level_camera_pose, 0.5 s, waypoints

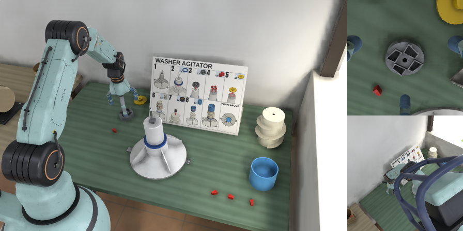R -299 914 1044, 0 100 0, 95 0 -31, 121, tips 0 -68 147, 59 34 147, -59 34 147. Base. Camera 976, -5 69 72, 100 7 0
R425728511500600500595500469121t500500500i500500500m500500500 B500500500

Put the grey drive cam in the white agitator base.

R426735508500600500595500469094t500514500i489494500m512493500
